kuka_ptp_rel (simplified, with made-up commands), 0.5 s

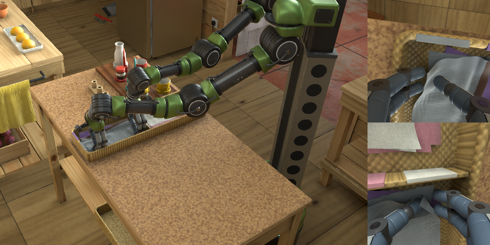R joints -39 55 40 -19 -90 -91, 613 233 29, -16 33 -93, -63 69 36, 12, tips 0 -15 146, 12 14 147, -12 14 147. L joints 16 51 50 35 -84 114, 760 355 44, 0 2 -100, 63 -78 -2, 12, tips 0 15 145, 12 -13 147, -12 -14 146. Torso joints 509. Base. Camera 420 1655 1183, 0 -79 -61, -100 -3 3

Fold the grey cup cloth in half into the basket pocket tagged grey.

R: PTP_REL {A1 0.91, A2 -0.43, A3 0.53, A4 5.01, A5 -0.31, A6 -0.55}
R: GRIP(12.3)
L: PTP_REL {A1 0.90, A2 -0.99, A3 5.18, A4 0.41, A5 -3.49, A6 1.46}
L: GRIP(12.1)
